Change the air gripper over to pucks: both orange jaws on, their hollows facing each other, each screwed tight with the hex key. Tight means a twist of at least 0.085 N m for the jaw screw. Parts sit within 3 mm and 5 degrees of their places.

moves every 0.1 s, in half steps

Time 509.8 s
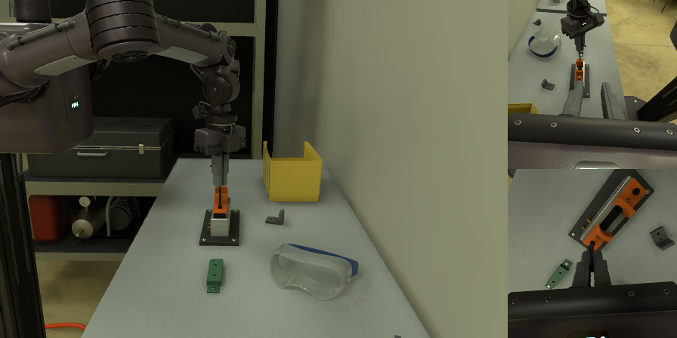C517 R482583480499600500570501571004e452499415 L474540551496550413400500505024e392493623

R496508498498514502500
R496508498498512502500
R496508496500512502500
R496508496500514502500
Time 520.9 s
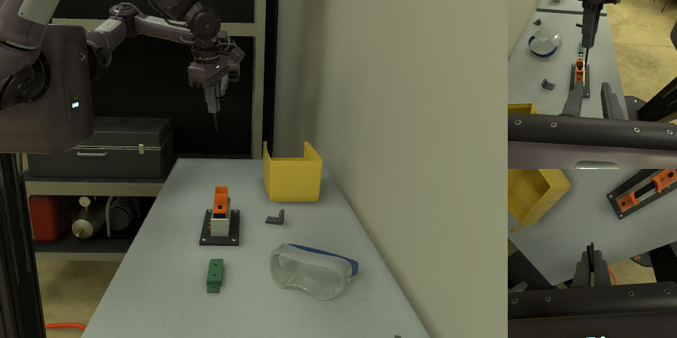C517 R476547519508595530459530414004e429460434 L474540551496550413400500505024e392493623

R494488530518468493500
R492488531518468493500
R492486531518470493500
R490486529516472493500
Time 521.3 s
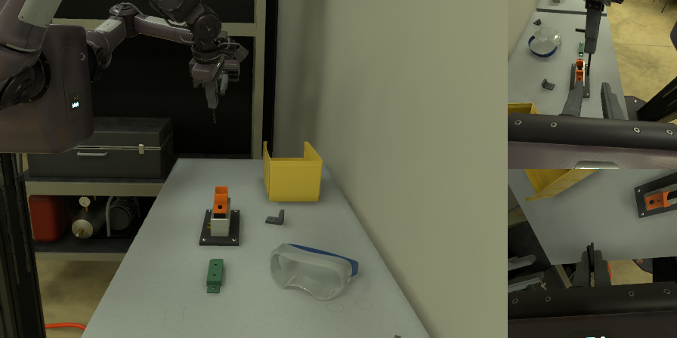C517 R475545527505590543483544412004e431463431 L474540551496550413400500505024e392493623

R491488523514476493500
R493490514512482495500
R496494506506490498500
hold
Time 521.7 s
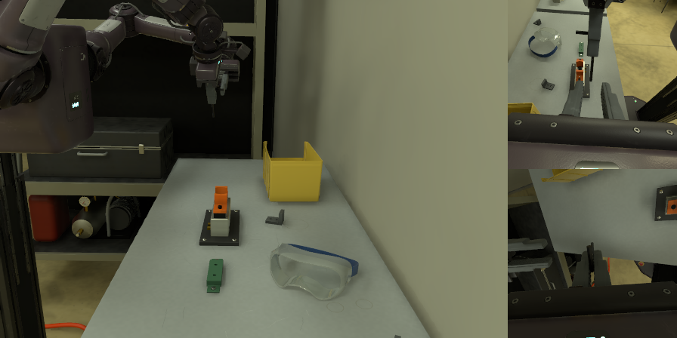C517 R474543531501586551496551414004e433464429 L474540551496550413400500505024e392493623

hold
hold
hold
L495504488
L495508478
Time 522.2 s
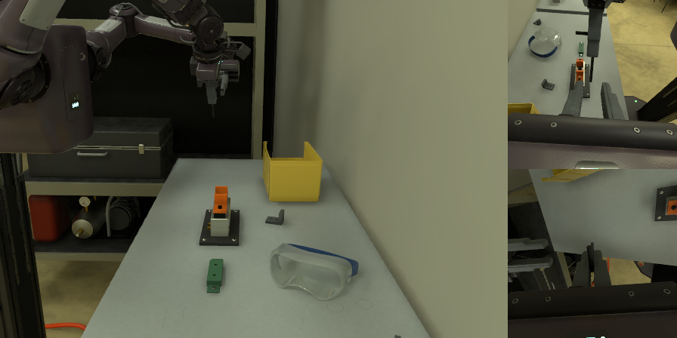C517 R474543531501586551497551414004e433464429 L474541550496550413400500505024e392493623

L496512470
L498516462
L497520456
L497520456
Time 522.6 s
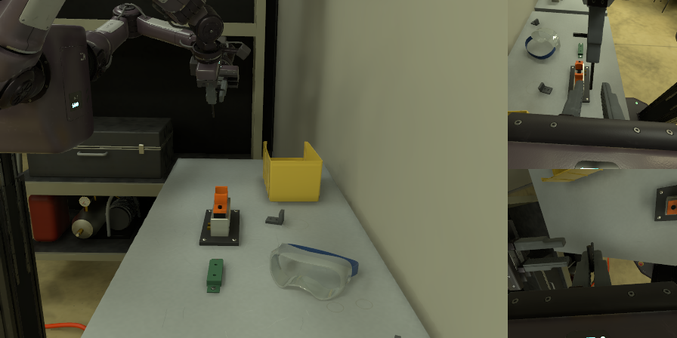C517 R474543531501586550497550414004e433464430 L474545542496550413400500505024e396493623

L497518460
L498516464
L494514470
L492512476
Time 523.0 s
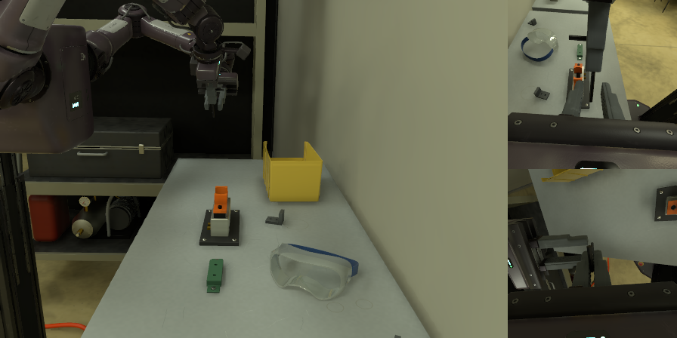C517 R474543531501586551497551414004e433464430 L473549534495550413400500505024e400493622

L495506486
hold
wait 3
L498498498500500500476
hold
